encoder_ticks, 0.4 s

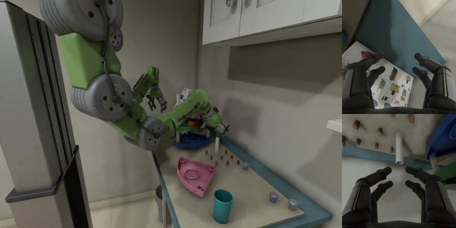R joints -36 6 26 74 147 77 85, 597 116 140, 63 23 -75, -34 94 0, 29, tips 18 -23 146, 18 22 147, -18 22 147, -18 -23 146. L joints 51 -5 35 93 125 144 24, 357 527 168, 16 14 -98, -66 75 0, 66, tips 18 41 147, 18 -41 147, -18 -41 147, -18 41 147. Torso joints 848. Base. Camera 147 -586 478, 25 92 -29, 96 -26 0
1643,2112,2343,2889,3719,2922,3019,29,18,-23,146,18,22,147,-18,22,147,-18,-23,146,2631,1993,2445,3105,3469,3692,2320,66,18,41,147,18,-41,147,-18,-41,147,-18,41,147,848,0,0,2048

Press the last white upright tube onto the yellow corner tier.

1642,2114,2334,2883,3723,2904,3028,29,18,-23,146,18,22,147,-18,22,147,-18,-23,146,2631,1993,2445,3105,3469,3692,2320,66,19,41,147,18,-41,147,-18,-41,147,-18,41,147,847,0,0,2048
